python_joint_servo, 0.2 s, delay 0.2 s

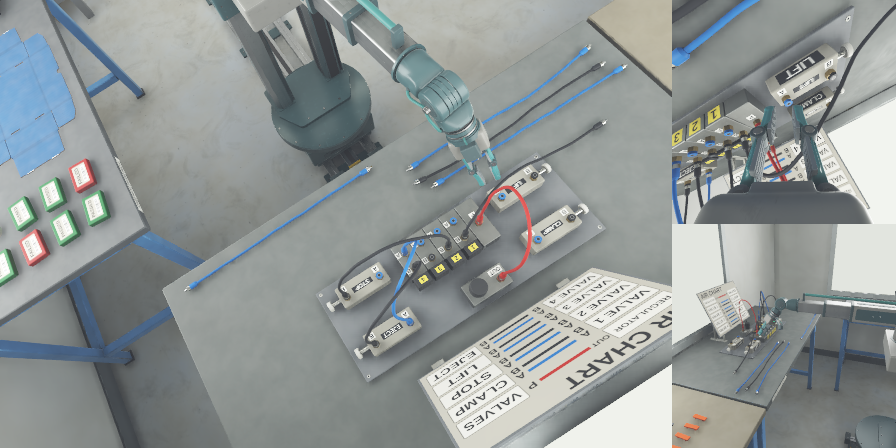R joints -5 92 126 126 7 -60 28, 876 101 103, 52 16 -84, 31 88 36, 21. Torso joints 630. Base. Camera 1158 -243 1066, -36 1 -93, 51 84 -19
arm.servo_j([-0.091, 1.604, 0.126, 0.126, 0.129, -1.045, 0.483])
arm.gripper.move(0.021)
torso.move(0.630)
base.move(0.000, 0.000, 0.000)

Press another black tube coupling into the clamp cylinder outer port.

arm.servo_j([-0.130, 1.619, 0.148, 0.148, 0.255, -1.261, 0.750])
